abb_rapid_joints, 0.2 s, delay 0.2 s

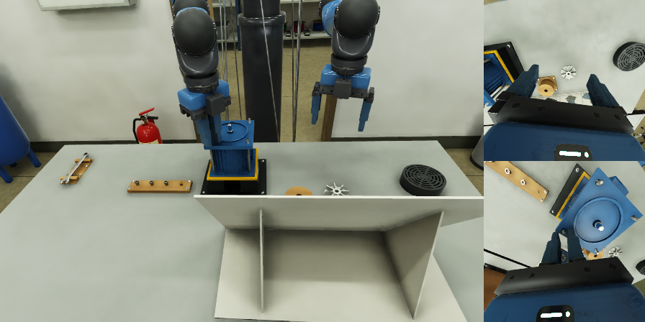R joints -12 15 87 0 -102 -31, 519 -119 171, 0 0 -100, -69 72 0, 17. L joints -7 5 101 0 -105 -13, 460 171 169, 0 0 -100, 34 94 0, 94. Torso joints 840. Camera 1042 -4 525, -78 -7 -63, -5 100 -6
T_ROB_R: MoveAbsJ [-12.4,15.4,86.6,0.0,-102.2,-31.4], vmax, fine, tool0;
T_ROB_R: g_MoveTo 17.2;
T_ROB_L: MoveAbsJ [-6.7,4.6,100.5,0.1,-105.1,-13.0], vmax, fine, tool0;
T_ROB_L: g_MoveTo 94.0;
Set_torso [840.1];

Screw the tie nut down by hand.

T_ROB_R: MoveAbsJ [-12.4,15.3,86.2,0.0,-101.7,-31.3], vmax, fine, tool0;
T_ROB_R: g_MoveTo 14.2;
